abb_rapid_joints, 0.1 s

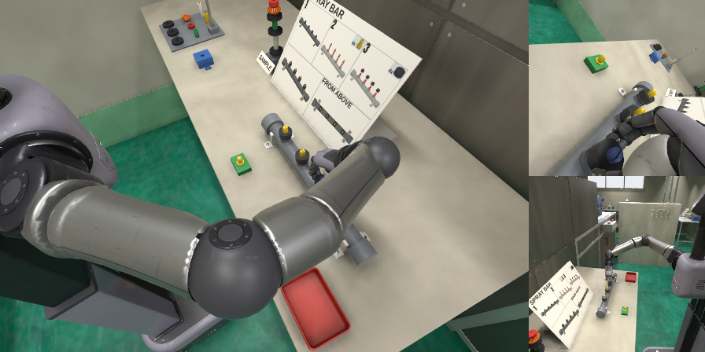R joints 111 59 48 82 144 62 91, 492 -243 88, 0 -2 -100, 3 100 -2, 28, tips 13 19 104, 20 60 105, 5 60 105, -8 34 53. Torso joints 773. Base. Camera 231 -479 629, 25 50 -83, 83 -55 -8
MoveAbsJ [110.9,58.7,48.2,82.0,144.0,62.0,91.3], vmax, fine, tool0;
g_MoveTo 28.4;
Set_thumb [13.1,19.3,104.1];
Set_index [19.7,60.1,105.2];
Set_middle [5.0,60.3,105.0];
Set_ring [-8.3,34.0,53.1];
Set_torso [773.3];
Set_base [0.0,0.0,0.0];

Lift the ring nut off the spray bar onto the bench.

MoveAbsJ [103.1,46.0,53.0,65.0,144.4,86.6,59.9], vmax, fine, tool0;
g_MoveTo 13.1;
Set_thumb [14.1,36.3,100.1];
Set_index [18.7,49.1,103.2];
Set_middle [5.0,50.3,102.0];
Set_ring [-8.2,34.0,51.1];
Set_base [-0.1,0.0,0.0];
